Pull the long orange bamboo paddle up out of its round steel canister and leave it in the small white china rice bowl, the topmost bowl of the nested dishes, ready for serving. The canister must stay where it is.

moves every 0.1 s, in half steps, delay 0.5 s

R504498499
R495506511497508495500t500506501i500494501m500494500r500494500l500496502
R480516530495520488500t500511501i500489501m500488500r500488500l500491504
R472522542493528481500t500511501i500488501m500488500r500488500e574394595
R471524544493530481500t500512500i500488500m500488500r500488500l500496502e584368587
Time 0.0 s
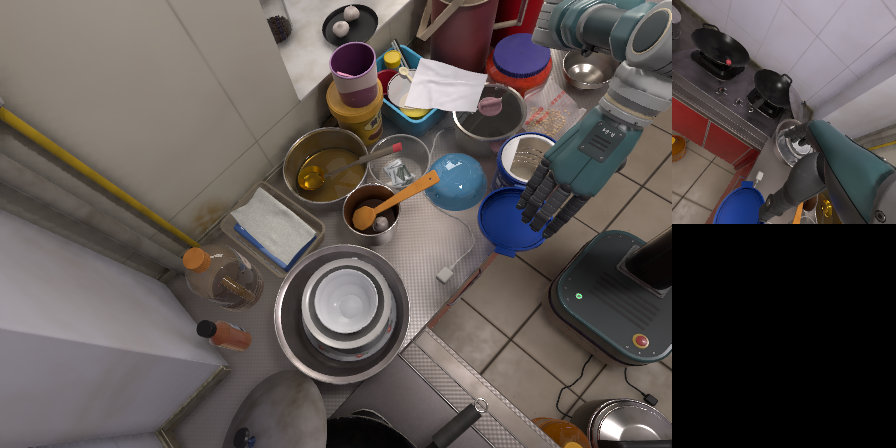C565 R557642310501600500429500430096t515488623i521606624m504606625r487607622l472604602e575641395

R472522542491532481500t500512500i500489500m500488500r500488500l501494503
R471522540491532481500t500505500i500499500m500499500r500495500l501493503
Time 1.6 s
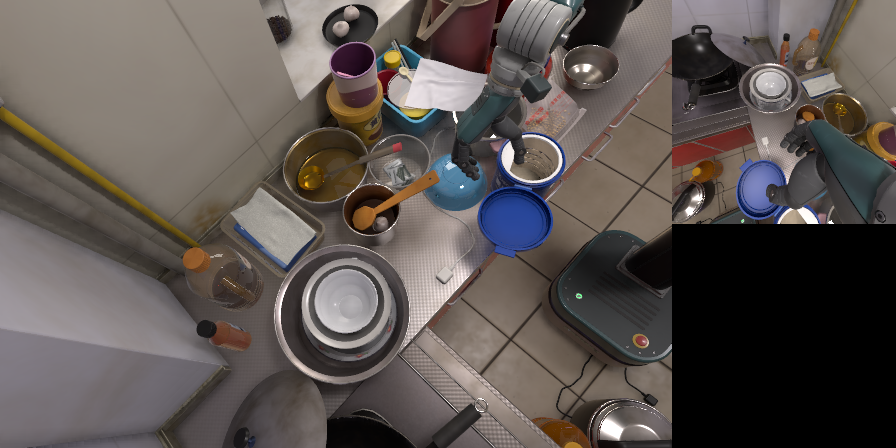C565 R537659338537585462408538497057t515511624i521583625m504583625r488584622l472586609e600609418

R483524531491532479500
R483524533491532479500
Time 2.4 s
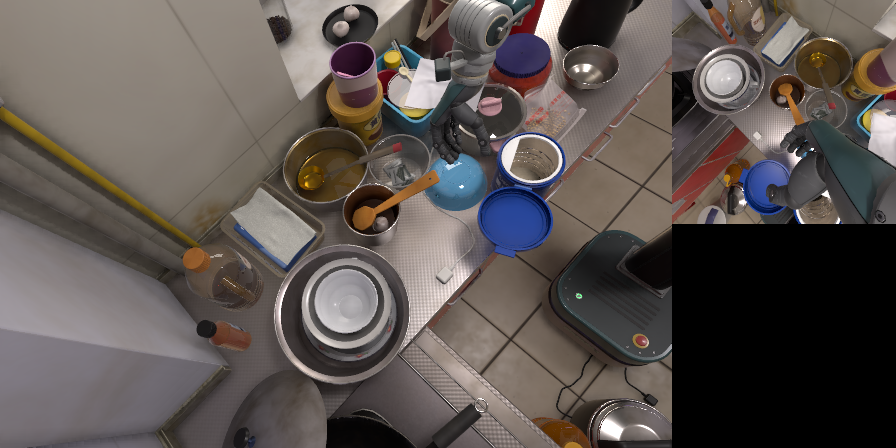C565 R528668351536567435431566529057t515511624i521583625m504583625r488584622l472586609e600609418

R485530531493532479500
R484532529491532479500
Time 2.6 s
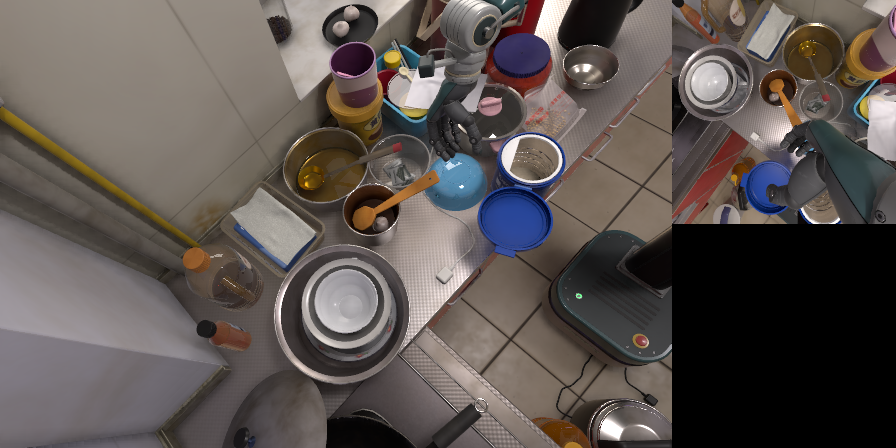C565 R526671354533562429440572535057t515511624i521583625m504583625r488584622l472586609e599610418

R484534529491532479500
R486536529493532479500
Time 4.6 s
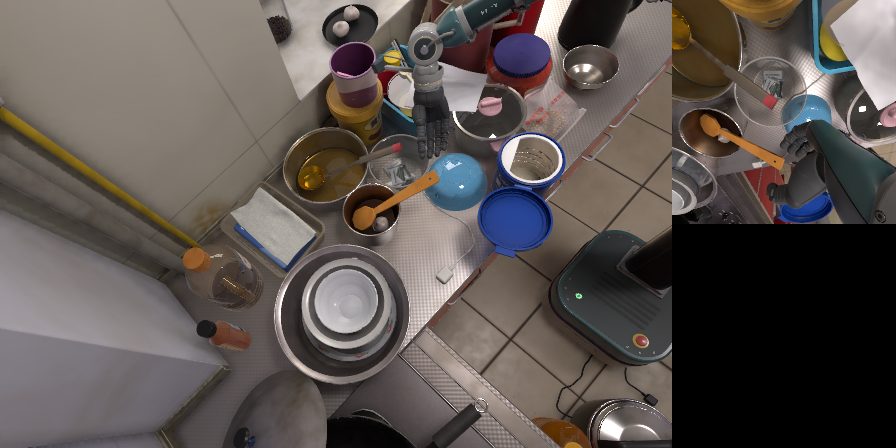C565 R511702375491538408515592537051t515514624i521580626m504580625r488581622l473583609e589624412

R498520460t500503500i500495500m500495500r500495500l500496500
R499512465t500504500i500494500m500495500r500495500l500496500
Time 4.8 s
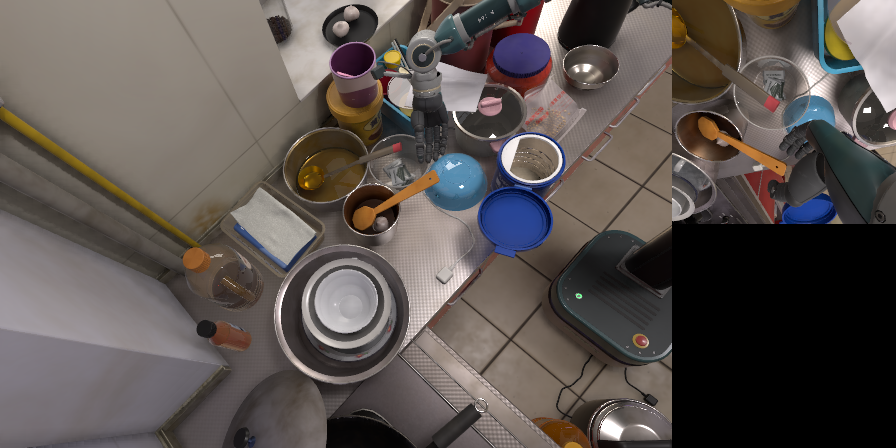C565 R510706374490538408516592536046t515517624i521577626m504577625r488578622l472581609e588627411

R500508471t500504500i500494500m500495500r500495500l500496500
R500504484t500504500i500494500m500495500r500495500l500495500
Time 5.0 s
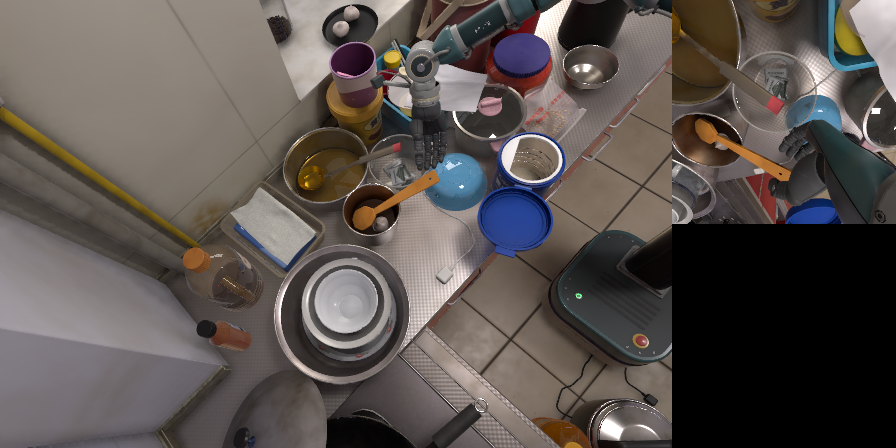C565 R509710371490537408516592536040t515519624i521574626m504574625r488575622l472578609e586630410

Rt500504500i500494500m500495500r500495500l500495500
Rt500504500i500494500m500495500r500495500l500495500
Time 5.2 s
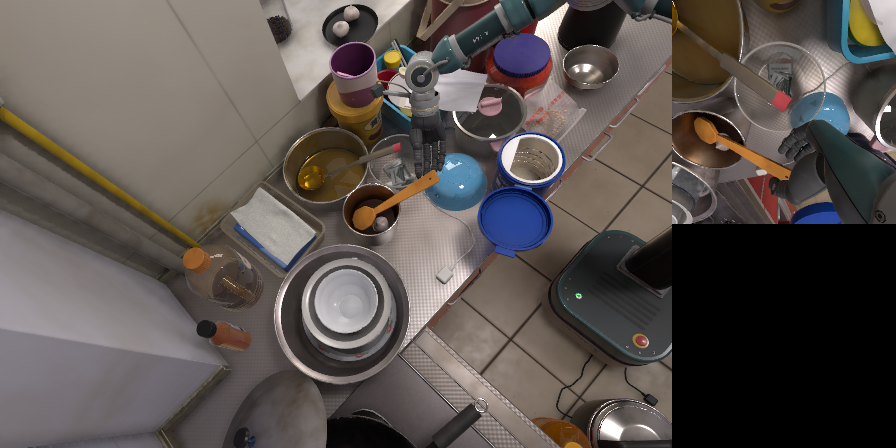C565 R508713367489537408516592536035t515521624i521570626m504571625r488572622l472575609e585632409

R504498499t500504500i500494500m500495500r500495500l500494500
Rt500504500i500494500m500495500r500494500l500494500
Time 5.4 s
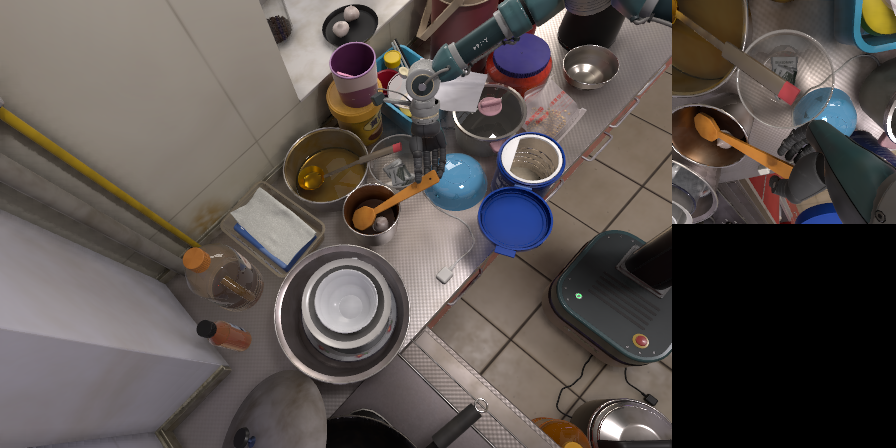C565 R508715364489537408516592535029t515523624i521567626m504568625r488568622l472573609e584634408

Rt500505500i500493500m500495500r500494500l500494500
Rt499505500i500494500m500494500r500494500l500494500
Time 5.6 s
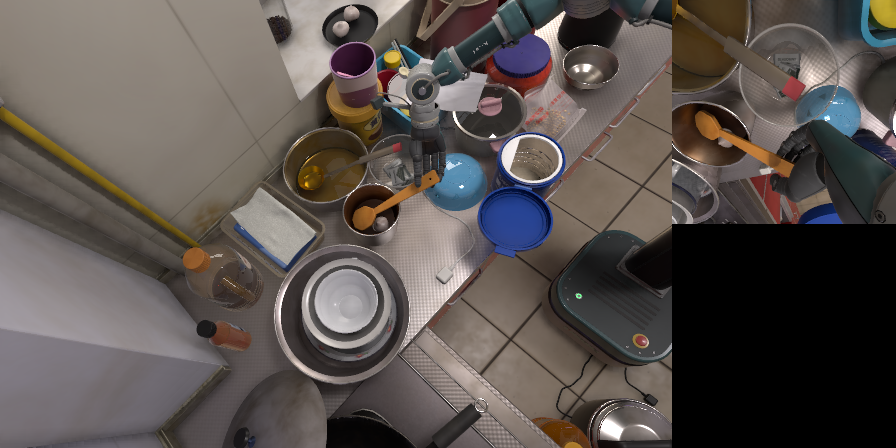C565 R508715362489537408516592536023t515525624i521563626m504564625r488565622l472569609e584634408

Rt499505500m500494500r500494500l500494500
Rt500505500i500497499m500495500l501494500
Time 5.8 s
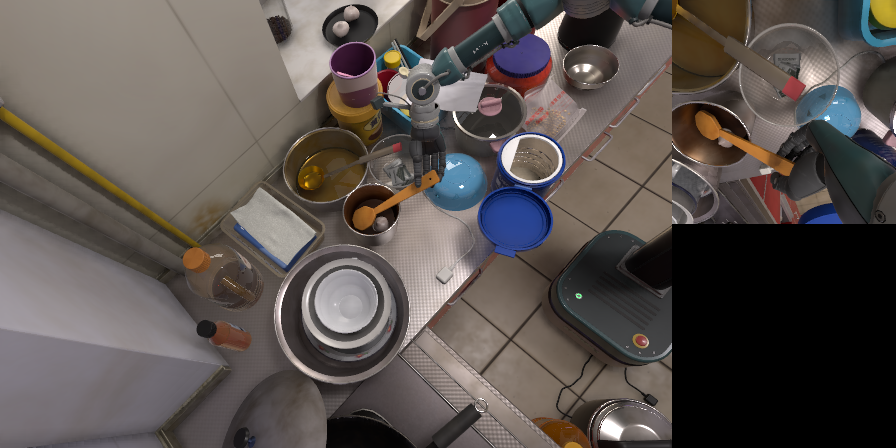C565 R508715362489537408516592535017t515528624i521559626m504561626r488562622l472566609e584634408

Rt501508497i499492497m500498498r500494500l501492500
Rt503523491i498484494m500496497
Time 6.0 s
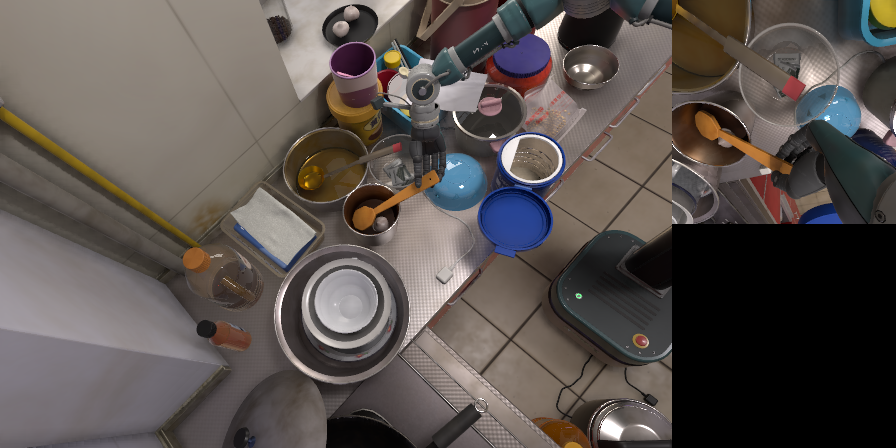C565 R508715362489537408516592536012t516530624i521556626m504558626r488558622l472562609e584634408

Rt505535482i498478489m501492495
Rt505536480i499475487m501492495r500498499
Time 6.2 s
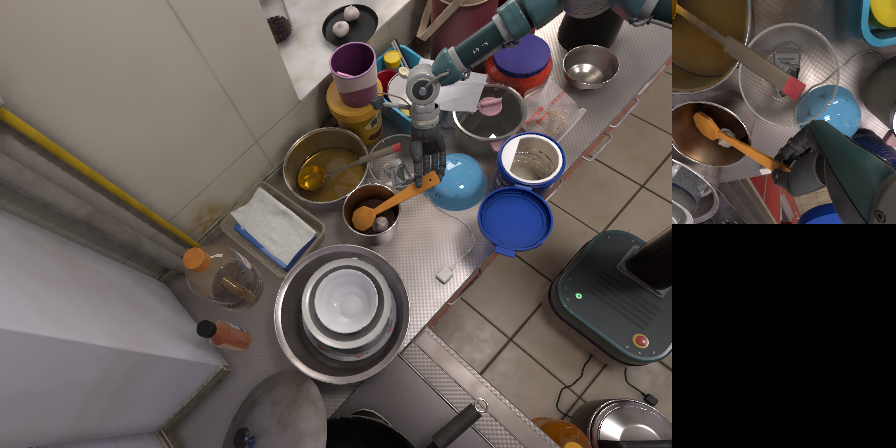C565 R508715362489537408516592536005t515533625i521553626m504554626r488554622l472558610e584634408

Rt505535481i500473486m501491495r501493496
Rt504534482
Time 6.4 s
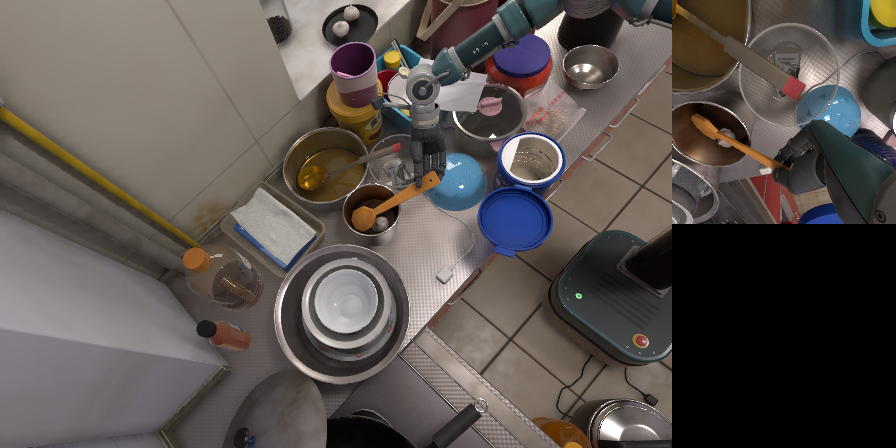C565 R508715362489537408516592536002t515534625i521552626m504551626r488551622l472554610e584634408

Rt503534482
Rr502496498
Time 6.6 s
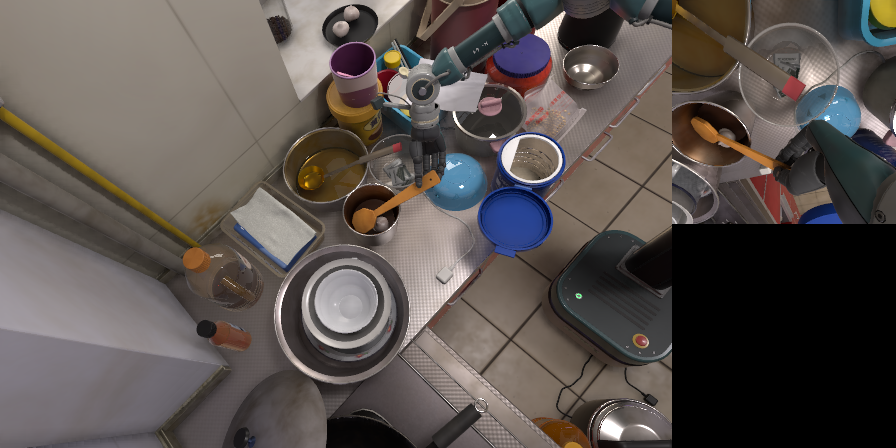C565 R508715362489537408516592536000t515537624i518552626m504551624r487549622l473550610e584634408

hold
hold
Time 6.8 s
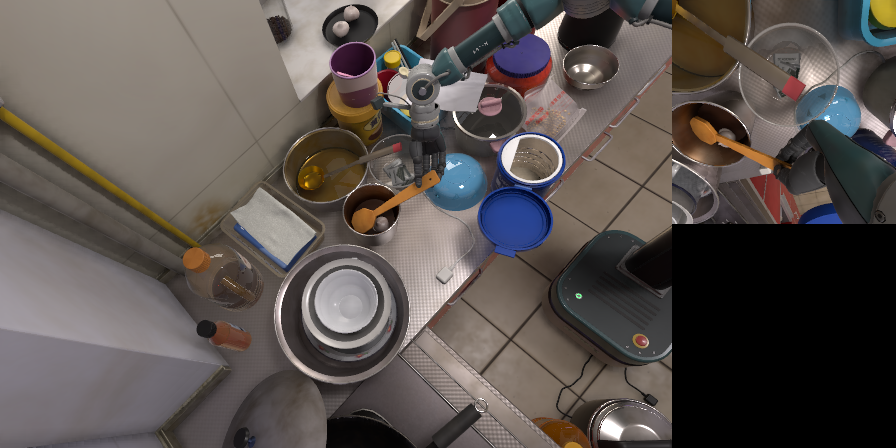C565 R508715362489537408516592536000t516538623i521552626m505551624r487548622l473549610e584634408

R506496500
hold
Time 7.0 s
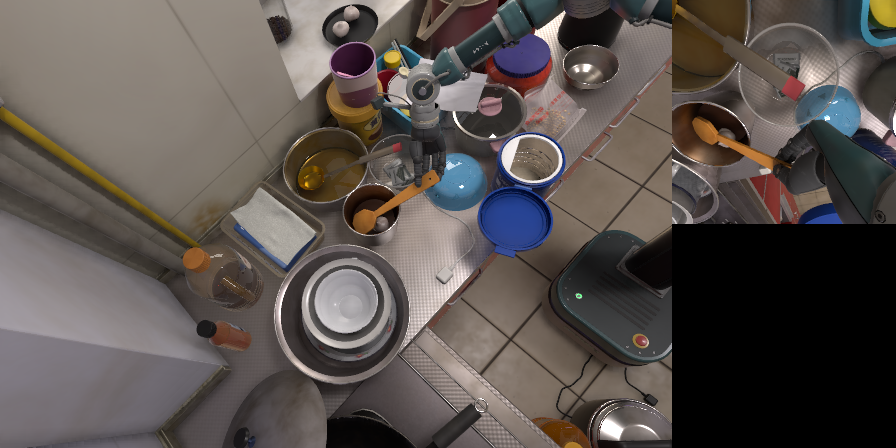C565 R508715362489537408516592536000t517538623i521552626m506550624r487546621l473549610e584634408

hold
R504498499
hold
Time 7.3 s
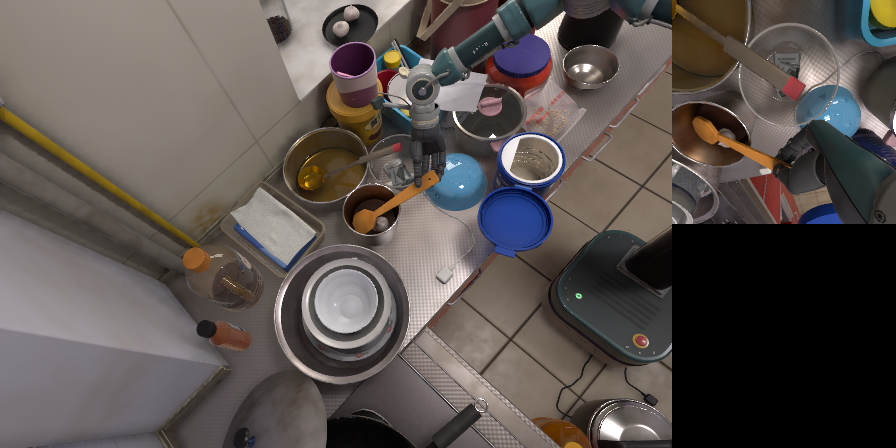C565 R508715362489537408516592536000t517538623i521552626m506550624r488547621l473549610e584634408

R504494499
R504478499
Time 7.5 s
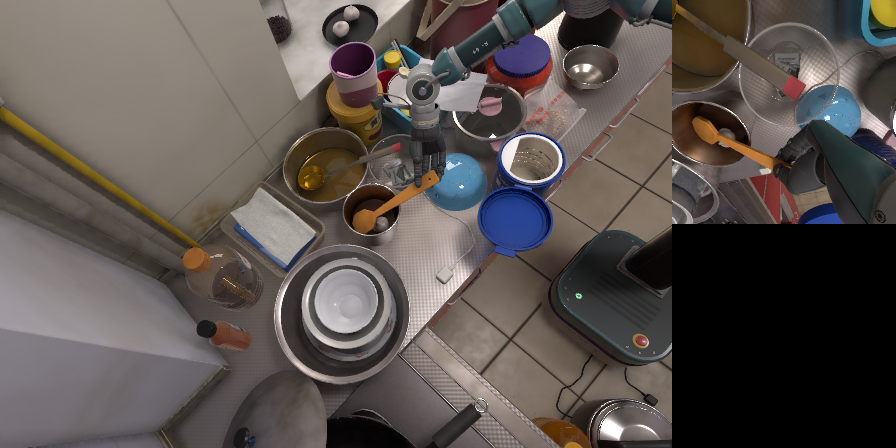C565 R508715362489537408516592536000t517538623i521552626m506550624r488547621l473549610e584634408

R506458500
R508434502
R510416503t501534482m498492496
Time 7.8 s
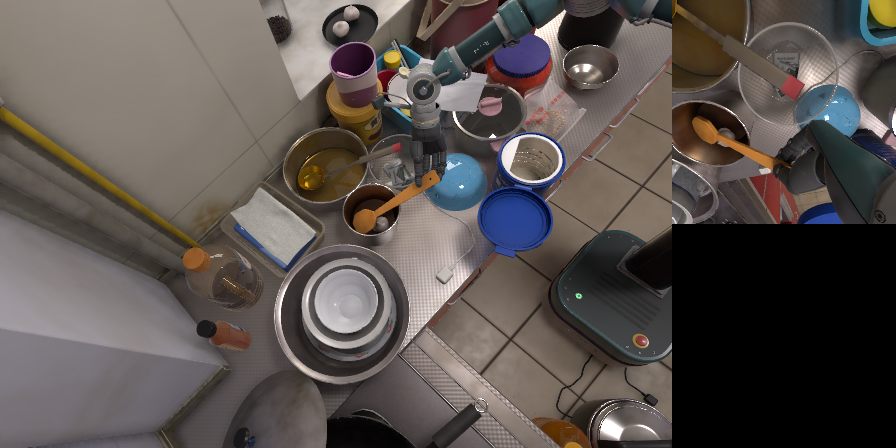C565 R508715362489537408516592536000t517538623i521552626m506550624r488547621l473549610e584634408

R510402503500500500500
R511396499501500498500
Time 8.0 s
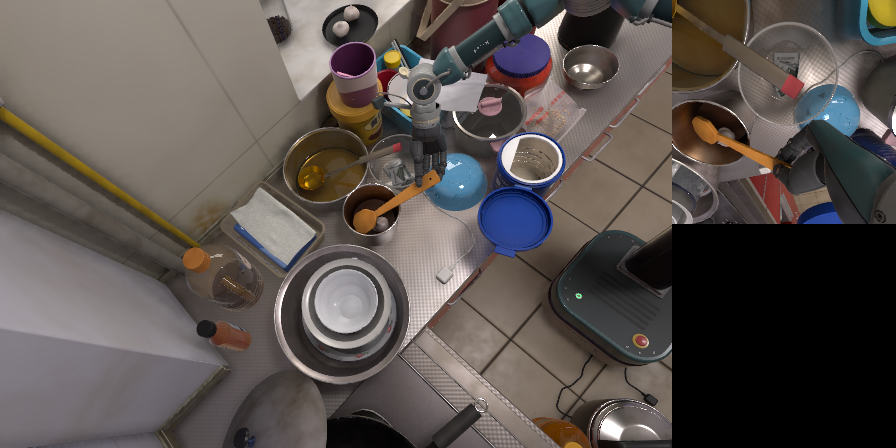C565 R508715362489537408516592536000t517538623i521552626m506550624r488547621l473549610e584634408

R507394489499500498500i497472486m501493497
R501400473497502495500
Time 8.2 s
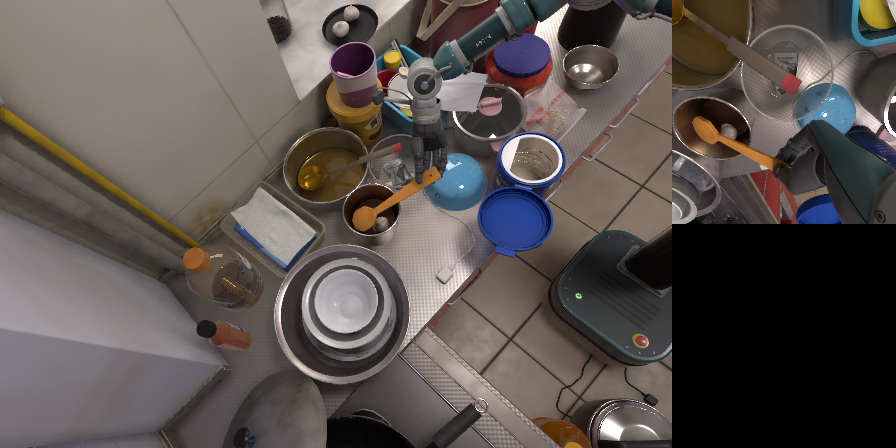C565 R509710362489537408516592536000t517538623i521552626m506550624r488547621l473549610e585632409

R493426442497502495500
R486456415497500495500
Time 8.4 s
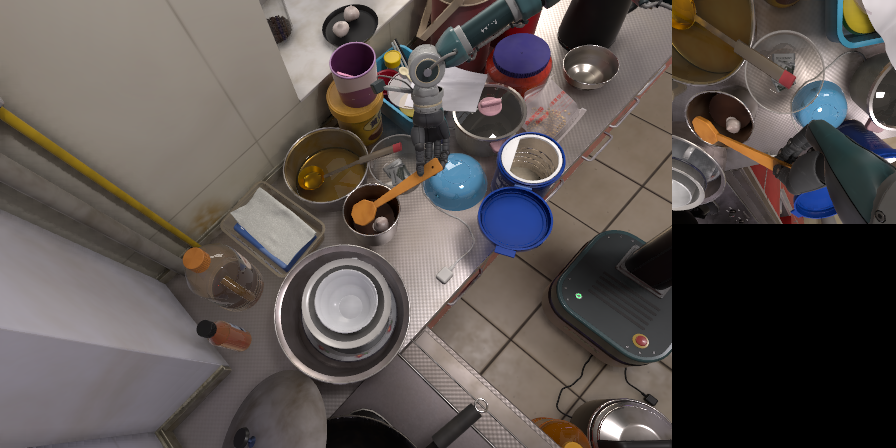C565 R509700362489538408516592536000t517538623i521552626m504550624r488547621l473549610e587627411

R480480399497500495500
R476494396497502495500
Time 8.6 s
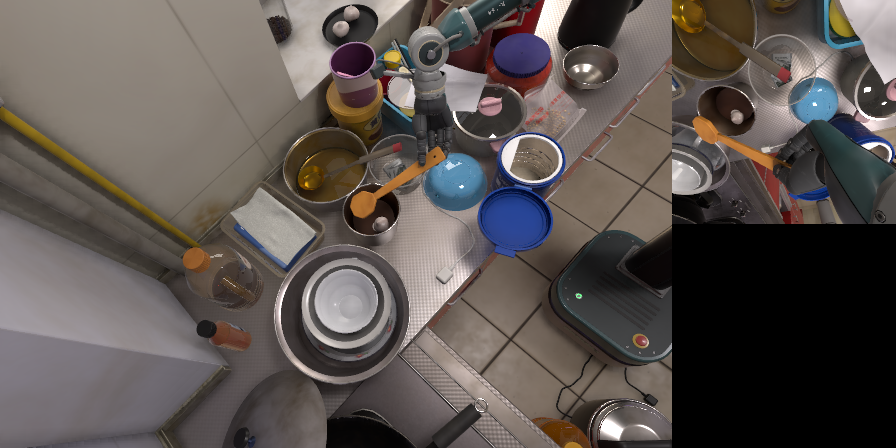C565 R510689362489538408517592536000t517538623i521552626m503550624r488547621l473549610e590622413

R477498394495502495500
R479498395495502495500t500534482e451566435
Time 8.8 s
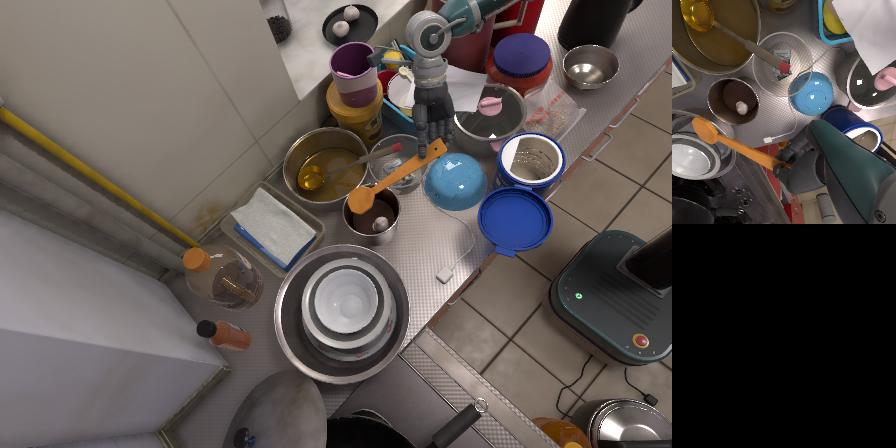C565 R510679359489537408519592535000t517538623i521552626m503550624r488547621l473549610e591620414

R481498395497502495500
R481500395
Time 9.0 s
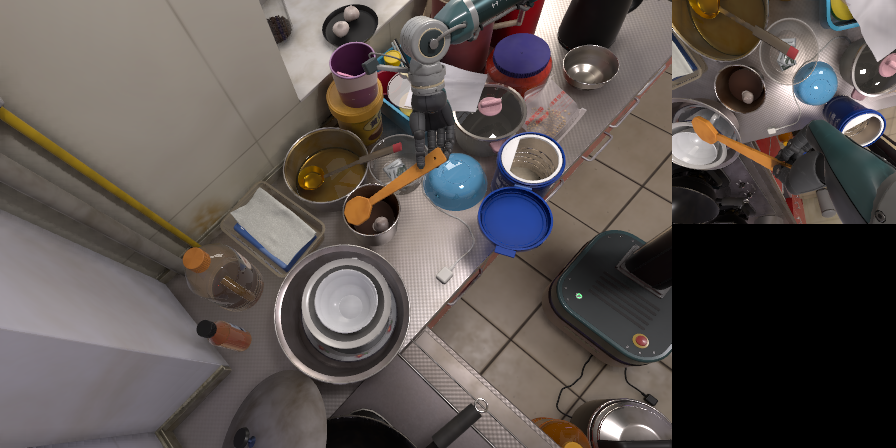C565 R508675349490537408520592534000t517538623i521552626m503550624r488547621l473549610e588624412

R483510404499502498500
R485520419497502497500
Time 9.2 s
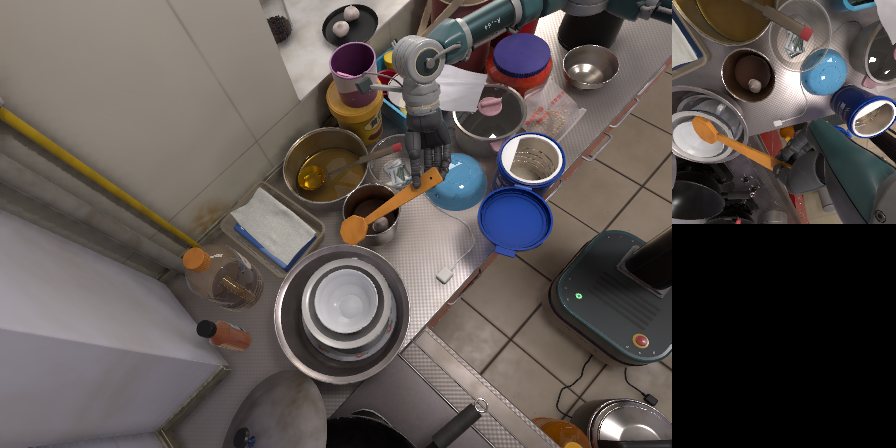C565 R505675338490536407523591533000t517538623i521552626m503550624r488547621l473549610e583631407

R490530445
R498532470500500500500
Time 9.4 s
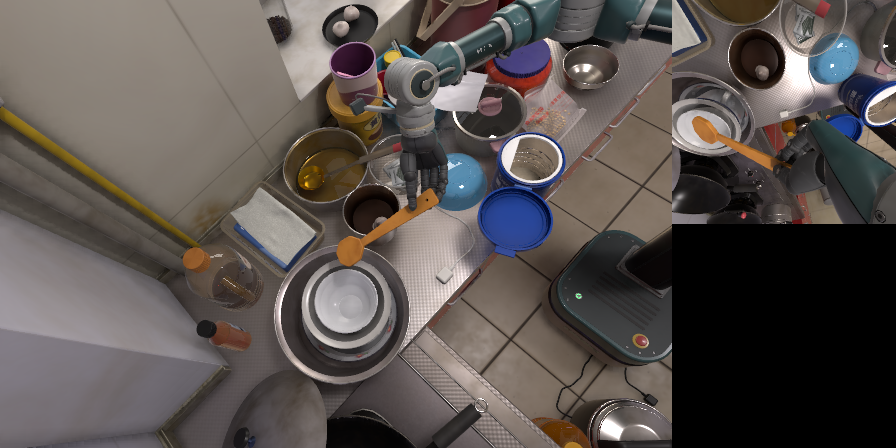C565 R503675327491535407525591532000t517538623i521552626m503550624r488547621l473549610e578639400

R503518490
Rt499534482
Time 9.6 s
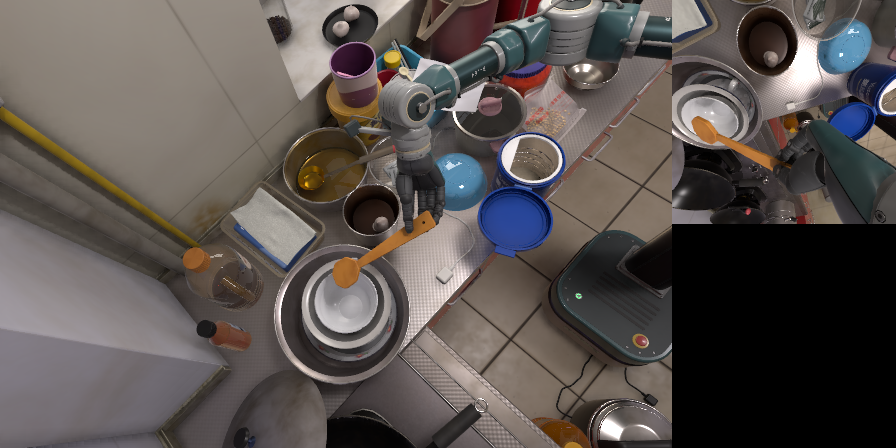C565 R500676315491535407526591532000t517538623i521552626m503550624r488547621l473549610e573644392

R504498501
hold
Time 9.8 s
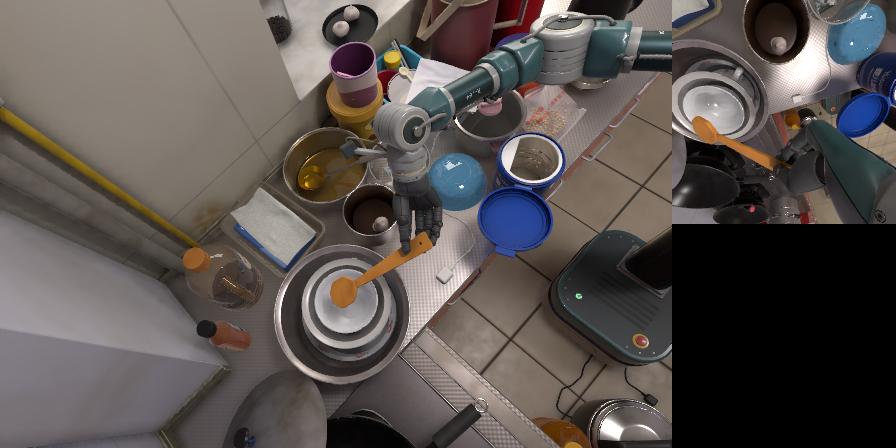C565 R499678307491534406528591531000t517538623i521552626m503550624r488547621l473549610e570647385

R502502501
R501512502
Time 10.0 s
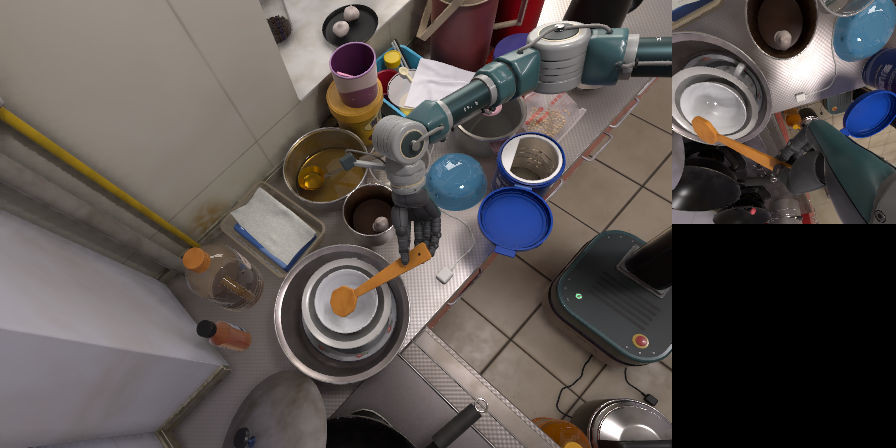C565 R498682305492535407528591531000t517538623i521552626m503550624r488547621l473549610e569649382

R503524505500502500500
R502532507
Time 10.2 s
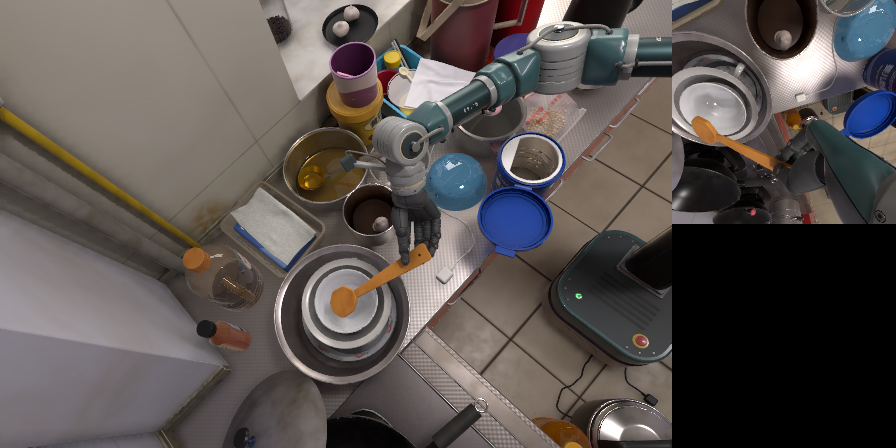C565 R498682305491535407528591531000t516538623i521552626m503550624r488547621l473549610e569649381

R500538508
R498542508498502499500
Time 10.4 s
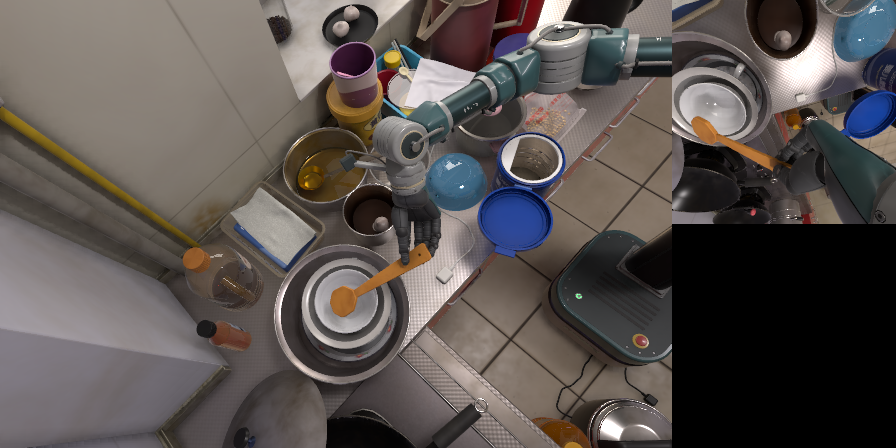C565 R498682305491535407528591531000t516538623i521552626m503550624r488547621l473549610e569649381

R496544505
R495540503t498534482i497472485
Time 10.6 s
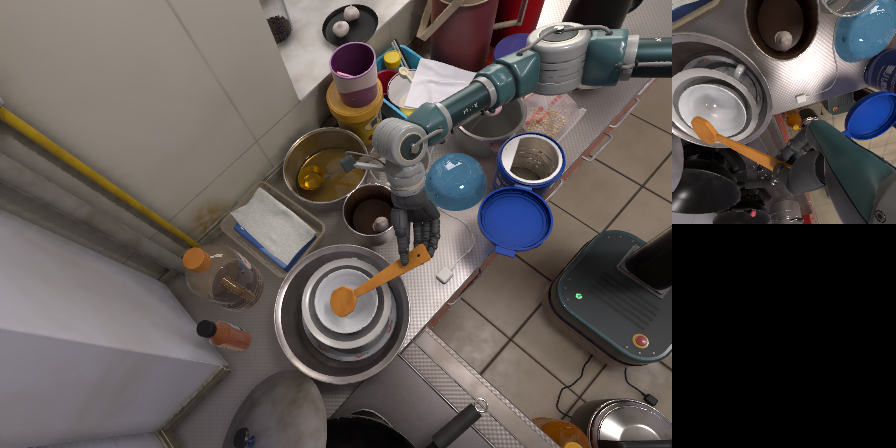C565 R498684306491534407528591531000t516538623i521552626m503550624r488547621l473549610e569649381

R496538501
R498532499
